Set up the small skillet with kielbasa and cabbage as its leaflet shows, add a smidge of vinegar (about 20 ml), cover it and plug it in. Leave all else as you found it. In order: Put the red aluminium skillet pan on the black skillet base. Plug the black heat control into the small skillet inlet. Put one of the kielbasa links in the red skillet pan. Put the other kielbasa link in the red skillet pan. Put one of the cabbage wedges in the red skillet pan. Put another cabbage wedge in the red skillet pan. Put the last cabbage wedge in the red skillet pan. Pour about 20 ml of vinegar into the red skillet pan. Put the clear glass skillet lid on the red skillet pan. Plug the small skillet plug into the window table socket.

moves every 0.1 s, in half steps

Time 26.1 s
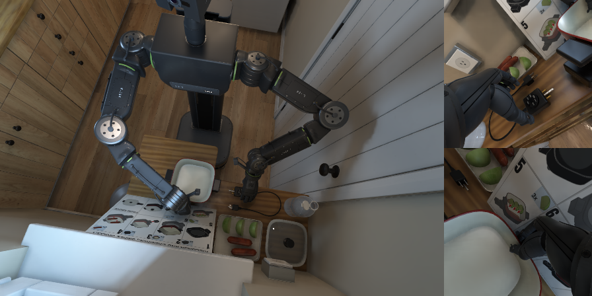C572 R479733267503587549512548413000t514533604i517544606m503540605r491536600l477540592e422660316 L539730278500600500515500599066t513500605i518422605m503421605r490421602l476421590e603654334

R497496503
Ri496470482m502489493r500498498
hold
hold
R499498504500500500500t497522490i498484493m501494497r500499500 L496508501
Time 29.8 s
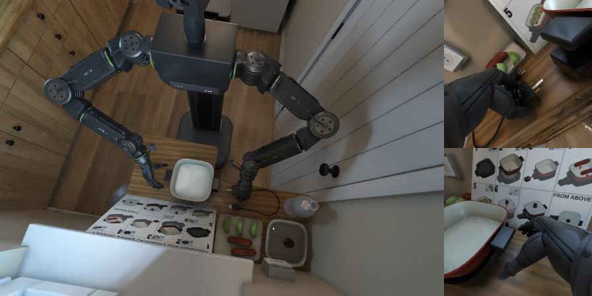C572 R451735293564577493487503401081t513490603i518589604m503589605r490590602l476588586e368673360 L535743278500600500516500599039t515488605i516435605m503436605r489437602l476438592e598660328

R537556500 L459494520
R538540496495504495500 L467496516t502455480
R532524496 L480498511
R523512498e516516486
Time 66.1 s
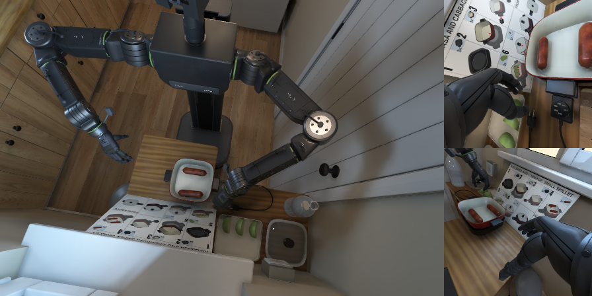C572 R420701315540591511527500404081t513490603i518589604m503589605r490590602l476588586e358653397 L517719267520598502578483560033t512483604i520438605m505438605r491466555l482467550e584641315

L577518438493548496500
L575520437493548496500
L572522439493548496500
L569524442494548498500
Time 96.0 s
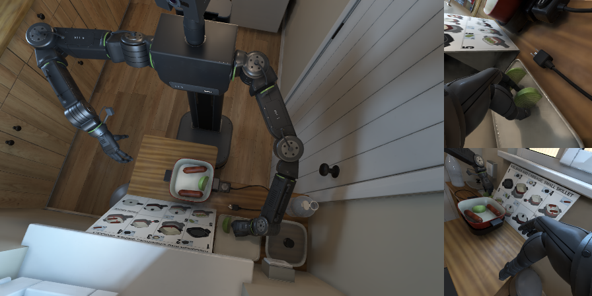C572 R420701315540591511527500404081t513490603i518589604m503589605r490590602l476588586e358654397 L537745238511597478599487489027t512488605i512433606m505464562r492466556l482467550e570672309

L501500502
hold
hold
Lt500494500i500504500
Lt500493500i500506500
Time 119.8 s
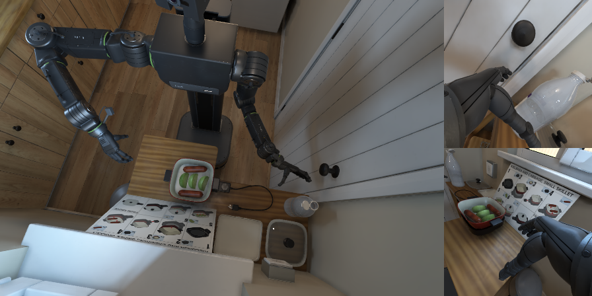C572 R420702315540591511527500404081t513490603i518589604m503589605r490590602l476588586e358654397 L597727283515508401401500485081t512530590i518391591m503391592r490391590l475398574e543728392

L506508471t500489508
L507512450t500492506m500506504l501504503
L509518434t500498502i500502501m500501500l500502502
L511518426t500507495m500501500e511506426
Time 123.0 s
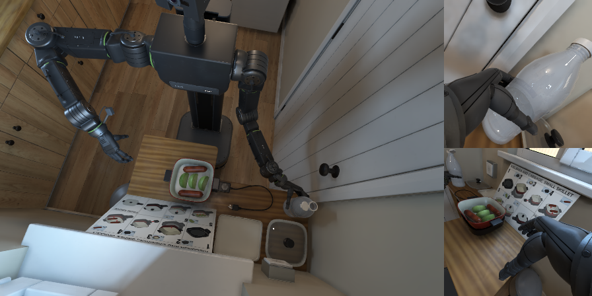C572 R420702315540591511527500404081t513490603i518589604m503589605r490590602l476588586e358654397 L600731261515508401401500485081t512514602i517412605m503416605r490417602l476415587e546729371

L498470506500502500500t501479505i500507502m500502501
L493462511500506500500t502467505i500512503m500506501r500504501
L483454516500512500500t503466503i500515503m500511500r500506501
L467452524498520499500t504469502i500518503m500515500r500508501
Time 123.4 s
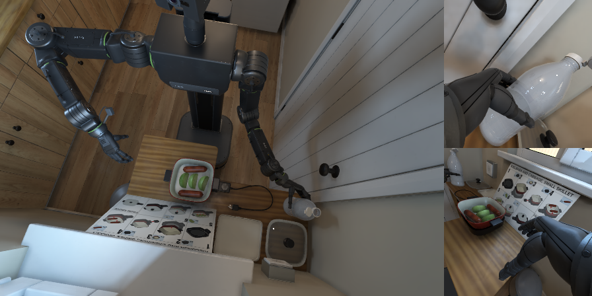C572 R420702315540591511527500404081t513490603i518589604m503589605r490590602l476588586e358654397 L599726262513508401401500487077t511504605i517415605m503415605r489417602l476418589e548729373

L448452532498530499500i500518502m501515499l500503501e552492568
L430456535499540502500
L420458536501546504500t503469501i500515502m501512499
L413462532502548507500
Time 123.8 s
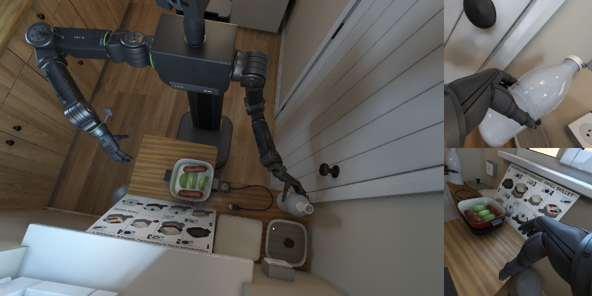C572 R420701315540591511527500404081t513490603i518589604m503589605r490590602l476588586e358654397 L589718267493508401400499507074t512505605i517418606m503419605r489419602l476421590e557727385

L410464528503548511500e588462557
L409468521505548514500e594456542
L410470519506548518500e597450526
L412472518507548519500e593448515
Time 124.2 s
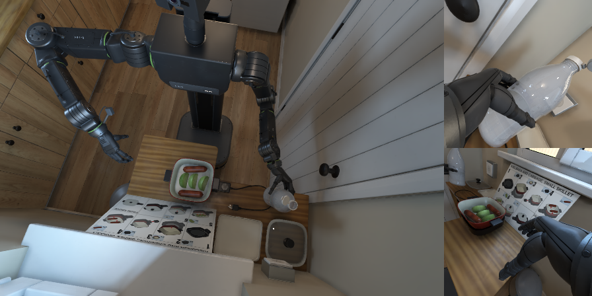C572 R420701315540591511527500404081t513490603i518589604m503589605r490590602l476588586e358654397 L575714271470509405405493529074t512505605i517418606m503418605r489419602l476421590e571721393

L412474518509546519500e590446505
L412474518509546519500e586446496
L414476520511546520500e584442487
L415478523513546520500e584438481
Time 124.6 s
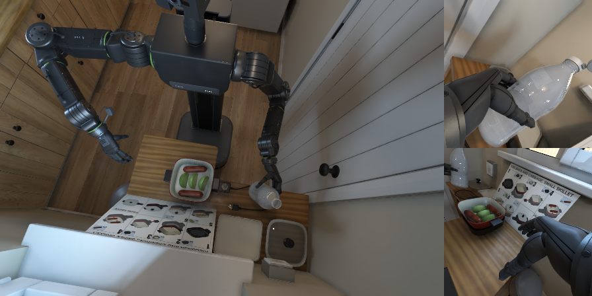C572 R420702315540591511527500404081t513490603i518589604m503589605r490590602l476588586e358654397 L558710274444509418418479554074t512505605i517418606m503418605r489419602l476421590e585713393

L420480526516544519500e583430475
L423480531518544517500e583424470
L428482537521544516500t504470502i499513502r501507501e580418465
L429482539523542516500e575412460
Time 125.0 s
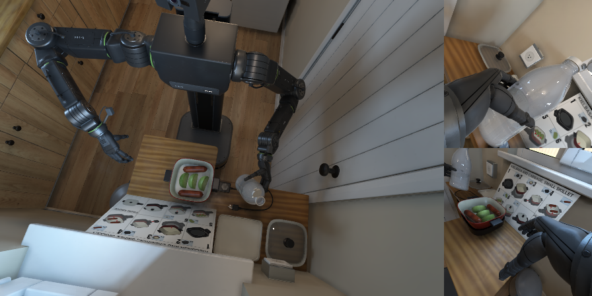C572 R420702315540591511527500404081t513490603i518589604m503589605r490590602l476588586e358654397 L544707279424509435436466569074t511504605i517418606m503418605r489419602l476421590e597702389

L429484539523542514500e569410450
L428482539523542514500e561408442
L429484539523542514500e554408436
L431484540523542514500t502472501i500514502m500512500r500506500
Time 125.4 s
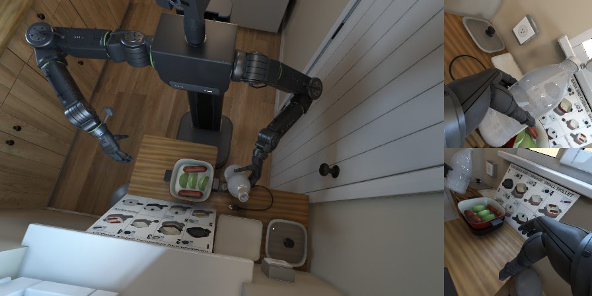C572 R420701315540591511527500404081t513490603i518589604m503589605r490590602l476588586e358654397 L531705286411510456457452576074t513504605i517417606m503418605r489419603l476421590e607688381

L431486541525542515500
L434490544525542513500
L438492547527542509500r501507501e522406419
L442496553527542507500
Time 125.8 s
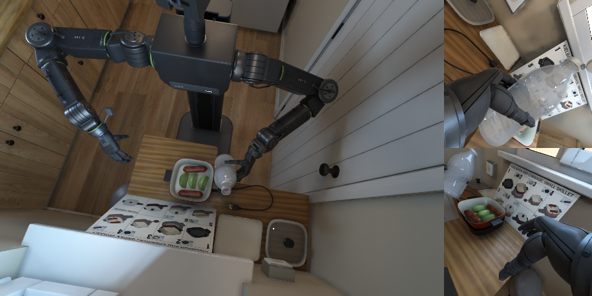C572 R420702315540591511527500404081t513490603i518589604m503589605r490590602l476588586e358654397 L520703294402507479479439576074t512504605i517418606m503418605r489419602l476421590e613674369

L448498556528540503500
L456502556529538501500
L458502557529538500500
L457504559529540500500
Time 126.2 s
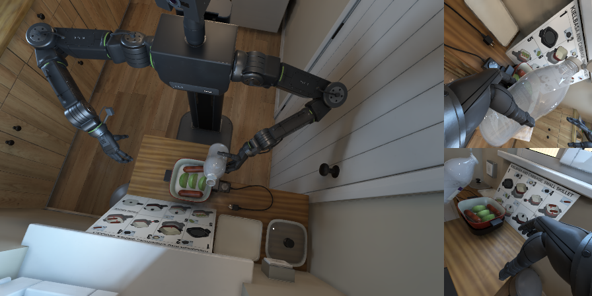C572 R420702315540591511527500404081t513490603i518589604m503589605r490590602l476588586e358655397 L511704303400507502496427568073t512504605i517417606m503418605r489419603l476421590e613665360

L453506560531540500500
L454510554533540501500
L459514545534538497500
L463520538535536495500
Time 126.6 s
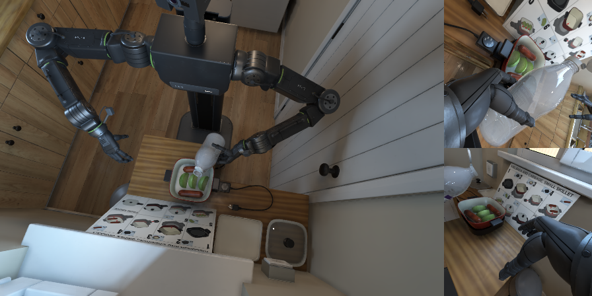C572 R420701315540591511527500404081t513490603i518589604m503589605r490590602l476588586e358655397 L505706312403506522508417555073t512504605i517417606m503418605r489419603l476421590e610675357

L469526529536532491500
L477530525536528491500t501473501m501513500
L482530520534524488500
L487528517532518490500
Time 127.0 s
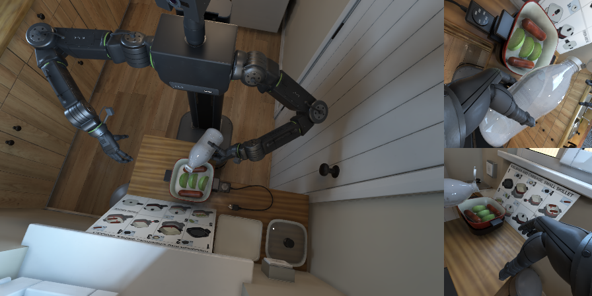C572 R420702315540591511527500404081t513490603i518589604m503589605r490590602l476588586e358655397 L500711318409503541512406533073t512504605i517417606m503418605r490419603l476421590e604686352

L490522514527512491500
L495516511523506492500
L498508506517504492500
L501502504512502493500
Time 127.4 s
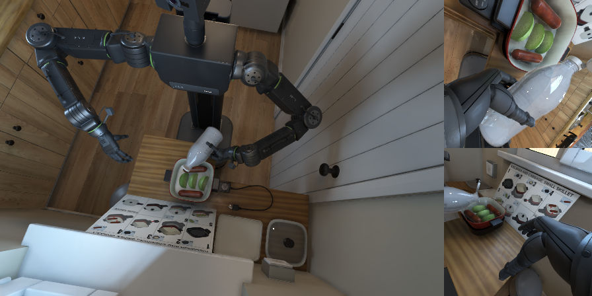C572 R420701315540591511527500404081t513490603i518589604m503589605r490590602l476588586e358655397 L499715320412502547508402519073t512504605i517417606m503418605r490419603l476421590e601690349

L501498502510500494500t502467501i500517502m500511500r500503500
L501496502507500498500
L501496502507500498500
L501496504
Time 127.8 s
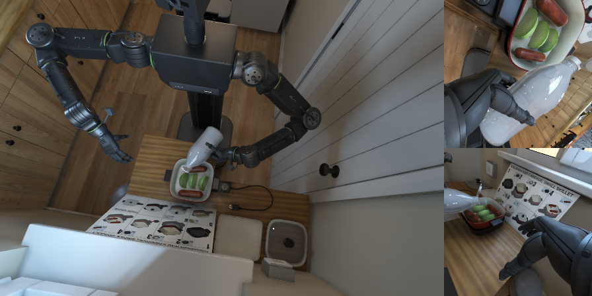C572 R420702315540591511527500404081t513490603i518589604m503589605r490590602l476588586e358655397 L499715320412502547506401514073t513502606i517416606m503417605r489417602l476421590e600690348

hold
hold
hold
hold
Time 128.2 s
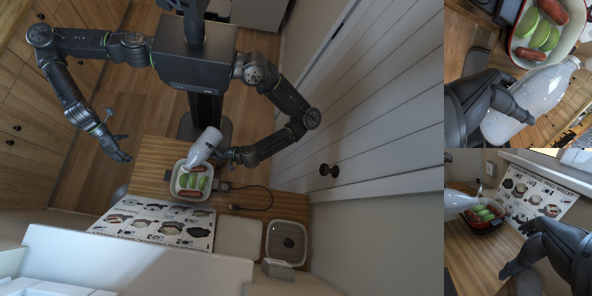C572 R420702315540591511527500404081t513490603i518589604m503589605r490590602l476588586e358655397 L499714320412501547505401513073t513502606i517416606m503417605r489417602l476421590e600690348

hold
hold
hold
hold
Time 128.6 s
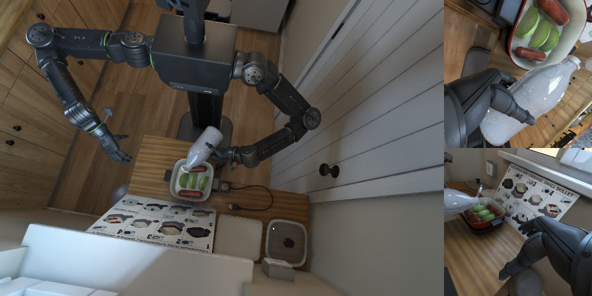C572 R420702315540591511527500404081t513490603i518589604m503589605r490590602l476588586e358655397 L499714320412501547505401513073t513502606i517416606m503417605r489417602l476421590e600690348

hold
hold
hold
hold
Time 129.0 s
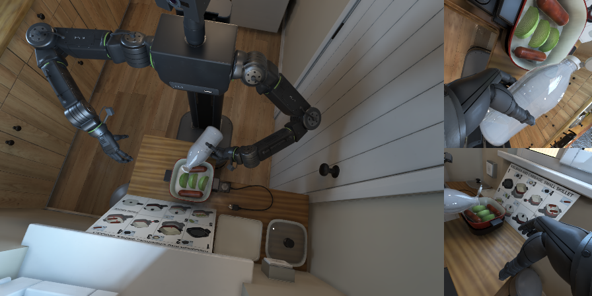C572 R420702315540591511527500404081t513490603i518589604m503589605r490590602l476588586e358655397 L499714320412501547505401513073t513502606i517416606m503417605r489417602l476421590e600690348

hold
hold
hold
hold
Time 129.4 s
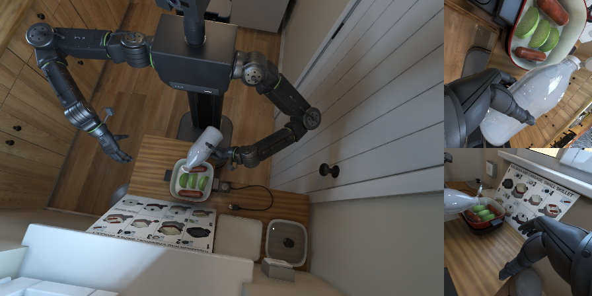C572 R420702315540591511527500404081t513490603i518589604m503589605r490590602l476588586e358655397 L499714320412501547505401513073t513502606i517416606m503417605r489417602l476421590e600690348

hold
hold
hold
hold
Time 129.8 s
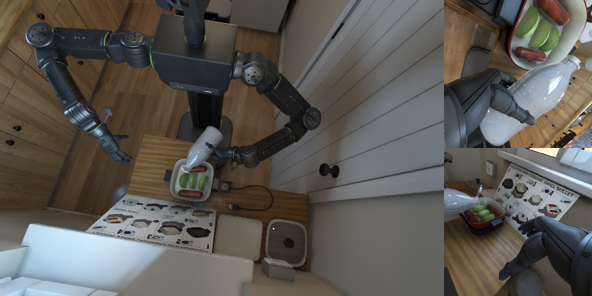C572 R420702315540591511527500404081t513490603i518589604m503589605r490590602l476588586e358655397 L499714320412501547505401513073t513502606i517416606m503417605r489417602l476421590e600690348

hold
hold
hold
hold
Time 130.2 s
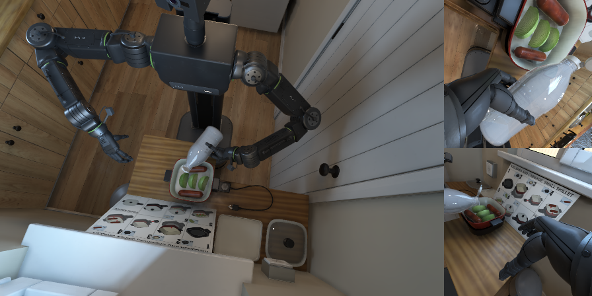C572 R420702315540591511527500404081t513490603i518589604m503589605r490590602l476588586e358655397 L499714320412501547505401513073t513502606i517416606m503417605r489417602l476421590e600690348

hold
hold
L499496502502500501500
hold
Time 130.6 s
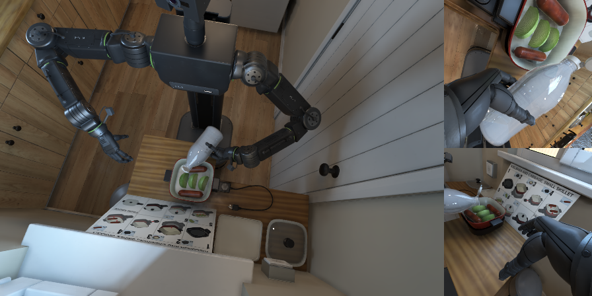C572 R420701315540591511527500404081t513490603i518589604m503589605r490590602l476588586e358655397 L499714320412501547505401513073t513502606i517416606m503417605r489417602l476421590e600690348

hold
L501496502
hold
hold
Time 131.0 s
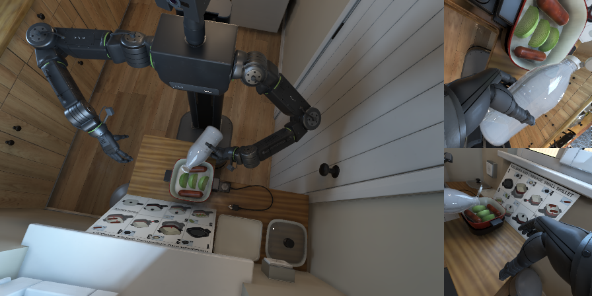C572 R420702315540591511527500404081t513490603i518589604m503589605r490590602l476588586e358655397 L498714320412501547506401512073t513502606i517416606m503417605r489417602l476421590e600690348

hold
hold
hold
hold
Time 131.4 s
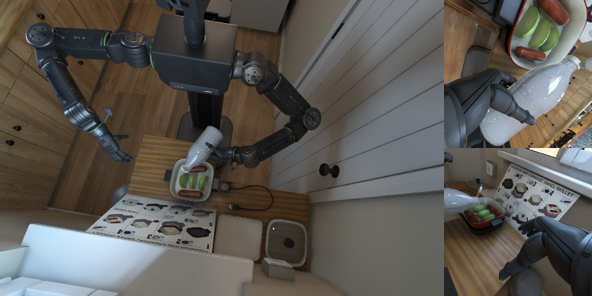C572 R420702315540591511527500404081t513490603i518589604m503589605r490590602l476588586e358655397 L499714320412501547506401513073t513502606i517416606m503417605r489417602l476421590e600690348

hold
L499496502502500499500
hold
hold
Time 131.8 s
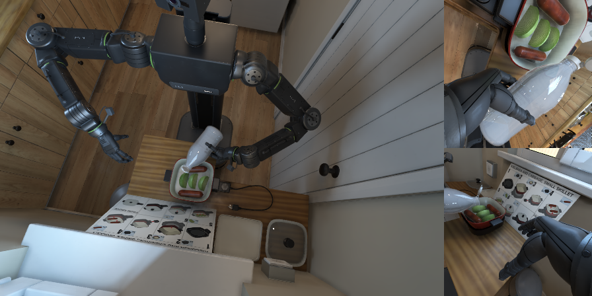C572 R420701315540591511527500404081t513490603i518589604m503589605r490590602l476588586e358655397 L498714320412501547505401512073t513502606i517416606m503417605r489417602l476421590e600691347

L501496502
hold
hold
hold
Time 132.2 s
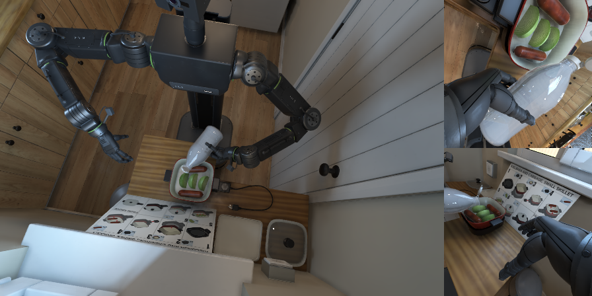C572 R420702315540591511527500404081t513490603i518589604m503589605r490590602l476588586e358655397 L498714320412501547505401511073t513502606i517416606m503417605r489417602l476421590e600690347

hold
hold
hold
L502496501502500501500
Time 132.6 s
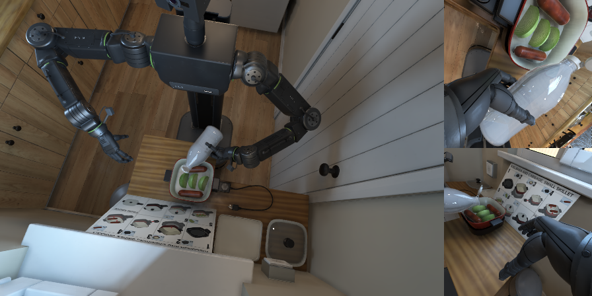C572 R420702315540591511527500404081t513490603i518589604m503589605r490590602l476588586e358655397 L499714320412501547505401511073t513502606i517416606m503417605r489417602l476421590e600690347

hold
hold
L499496502
hold
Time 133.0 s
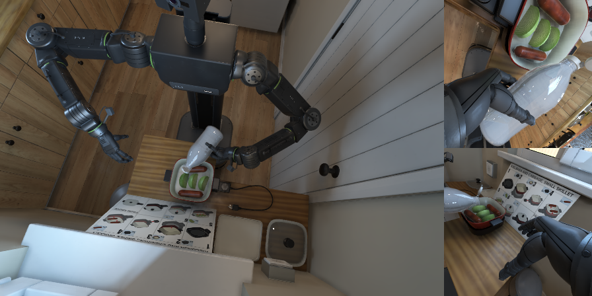C572 R420702315540591511527500404081t513490603i518589604m503589605r490590602l476588586e358655397 L499713320412501547505401511073t513502606i517416606m503417605r489417602l476421590e600690347

hold
hold
hold
hold
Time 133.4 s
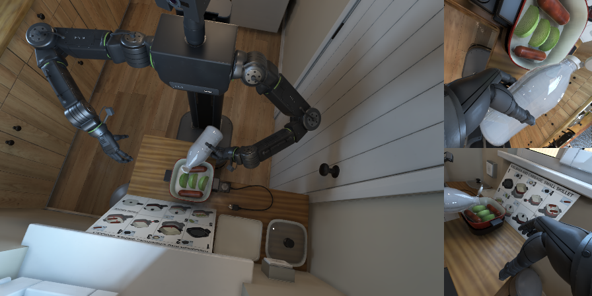C572 R420702315540591511527500404081t513490603i518589604m503589605r490590602l476588586e358655397 L498713320412501547505401511073t513502606i517416606m503417605r489417602l476421590e600690347

hold
hold
hold
L501498502502500499500
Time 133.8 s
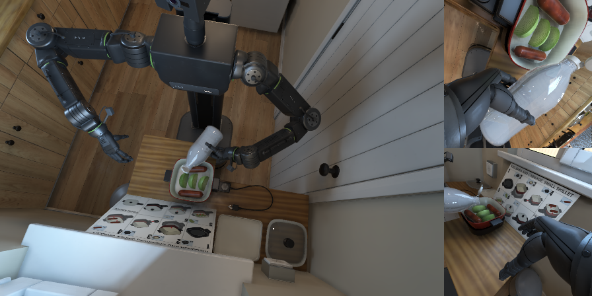C572 R420702315540591511527500404081t513490603i518589604m503589605r490590602l476588586e358655397 L498713320412501547505401511073t513502606i517416606m503417605r489417602l476421590e600690347

L499496502
hold
hold
hold
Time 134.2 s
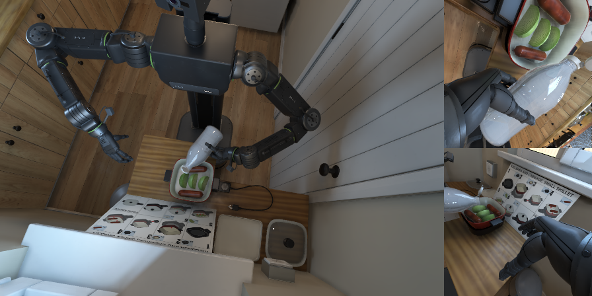C572 R420702315540591511527500404081t513490603i518589604m503589605r490590602l476588586e358655397 L498713320412501547504401510073t513502606i517416606m503417605r489417602l476421590e599691347

hold
hold
hold
hold
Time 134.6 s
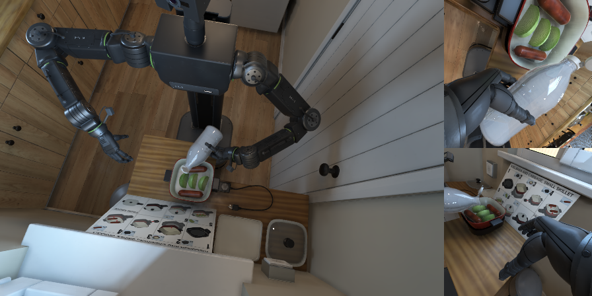C572 R420701315540591511527500404081t513490603i518589604m503589605r490590602l476588586e358655397 L498713320412501547504401510073t513502606i517416606m503417605r489417602l476421590e599691347

L501496502502500501500
hold
hold
hold
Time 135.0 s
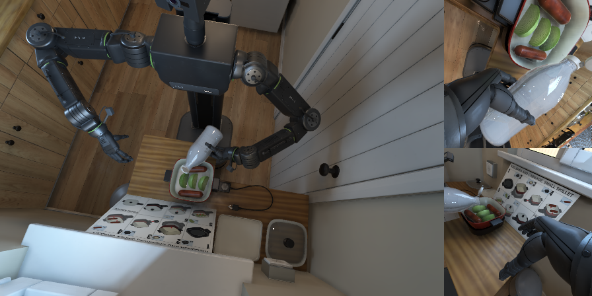C572 R420702315540591511527500404081t513490603i518589604m503589605r490590602l476588586e358655397 L498713320412501547504400509073t513502606i517416606m503417605r489417602l476421590e599690347

hold
hold
hold
hold
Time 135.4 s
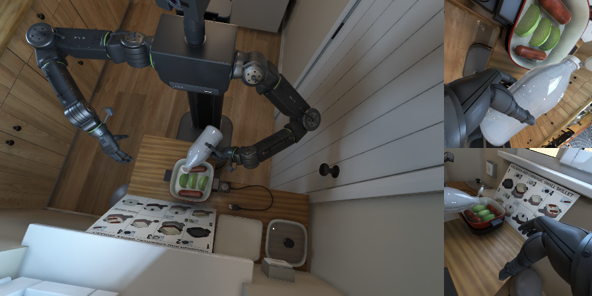C572 R420702315540591511527500404081t513490603i518589604m503589605r490590602l476588586e358655397 L498713320412501547504400509073t513502606i517416606m503417605r489417602l476421590e599690347

hold
hold
hold
hold
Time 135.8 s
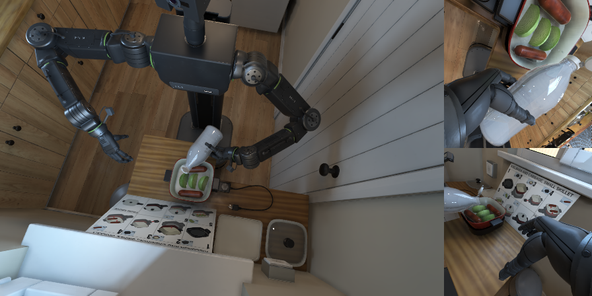C572 R420702315540591511527500404081t513490603i518589604m503589605r490590602l476588586e358655397 L498713320412501547504400509073t513502606i517416606m503417605r489417602l476421590e599690347

hold
hold
L501494502502500499500
L501490502505500497500
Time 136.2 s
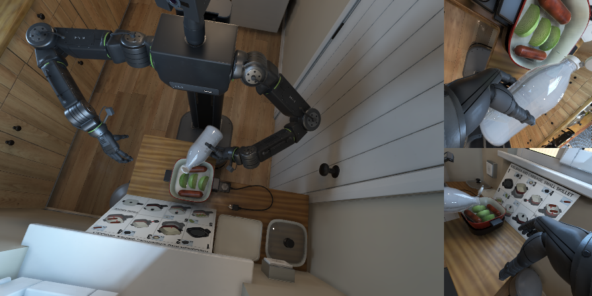C572 R420702315540591511527500404081t513490603i518589604m503589605r490590602l476588586e358655397 L498713320412501547504400509073t513502606i517416606m503417605r489417602l476421590e599690347

hold
hold
L499496502502500501500
hold
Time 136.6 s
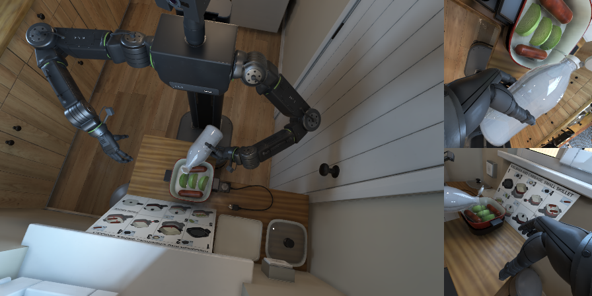C572 R420702315540591511527500404081t513490603i518589604m503589605r490590602l476588586e358655397 L498712320412501547503400507073t514502606i517416606m503417605r489417602l476421590e599690346

hold
hold
L501498502
hold
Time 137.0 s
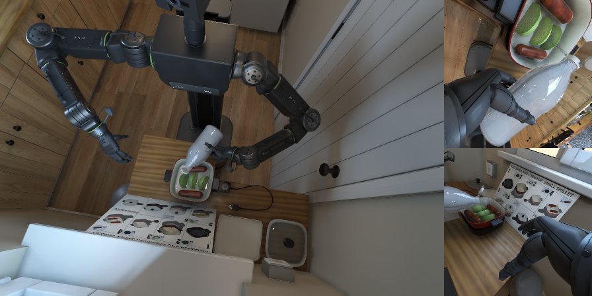C572 R420702315540591511527500404081t513490603i518589604m503589605r490590602l476588586e358655397 L498712320412501547503400506073t514502606i517416606m503417605r489417602l476421590e599690346

hold
hold
hold
hold
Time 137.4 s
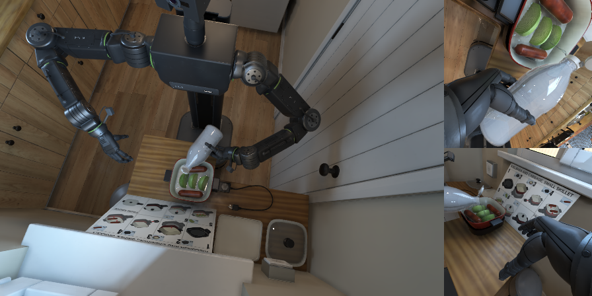C572 R420701315540591511527500404081t513490603i518589604m503589605r490590602l476588586e358655397 L498712320412501547503400506073t514502606i517416606m503417605r489417602l476421590e599690346

L501500502498500501500
L499504502495500503500
L499508502490500506500
L497506497488500507500
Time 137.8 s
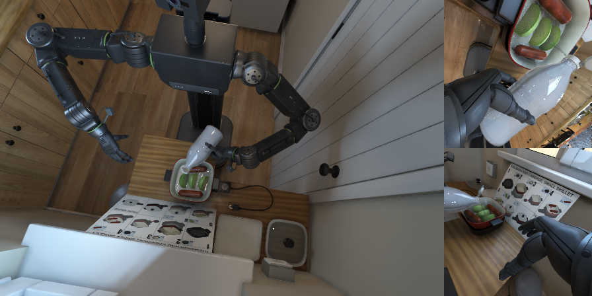C572 R420702315540591511527500404081t513490603i518589604m503589605r490590602l476588586e358655397 L498713320412501547504400509073t514502606i517416606m503417605r489417602l476421590e599691346

L497500495483498508500
L497492489475498510500
L499484487468494512500
L507478483463488513500
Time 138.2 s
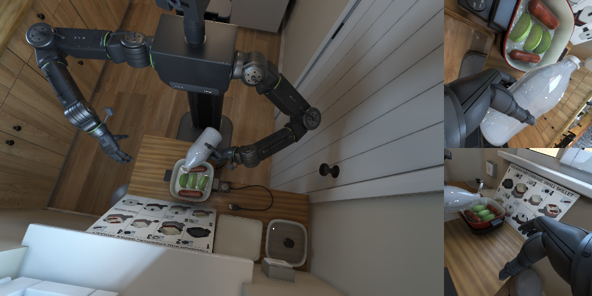C572 R420702315540591511527500404081t513490603i518589604m503589605r490590602l476588586e358655397 L498712318411502546509403521073t513502606i517416606m503417605r489417602l476421590e600690348

L513474483461482514500
L519468482461476512500
L524466481461472512500
L530468475464470511500
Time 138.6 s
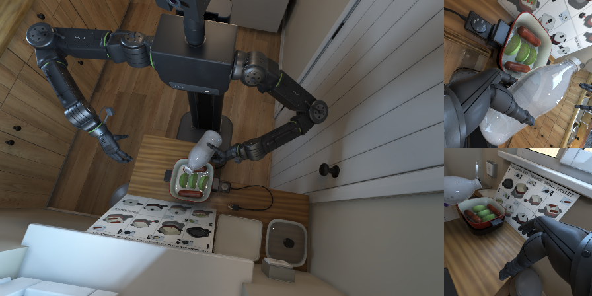C572 R420701315540591511527500404081t513490603i518589604m503589605r490590602l476588586e358655397 L500708314406505534511411543073t512502606i517416606m503416605r489417602l476421590e606684353

L534472468466468510500
L540478459467466506500
L546484450470462502500
L552488446471460500500
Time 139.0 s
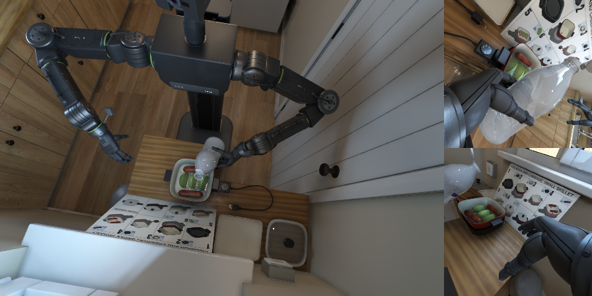C572 R420701315540591511527500404081t513490603i518589604m503589605r490590602l476588586e358655397 L505705308402506518506420560073t511502606i517416606m503416605r489417602l476421590e611673358

L555490442471460500500
L552490444471462500500
L550492445471462499500
L553494448474460497500
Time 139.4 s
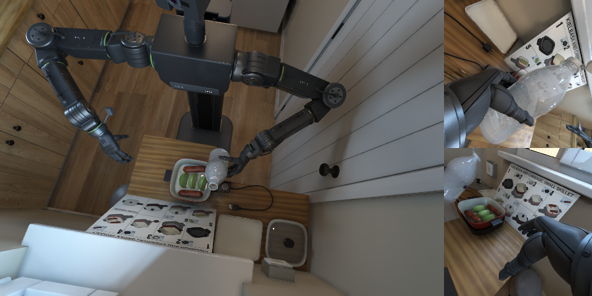C572 R420701315540591511527500404081t513490603i518589604m503589605r490590602l476588586e358655397 L514703297401507492490433573073t511502606i517417606m503417605r489417602l476421590e613668361

L561498450474458495500
L570502455475456491500
L575506458476454489500
L578508463476454487500
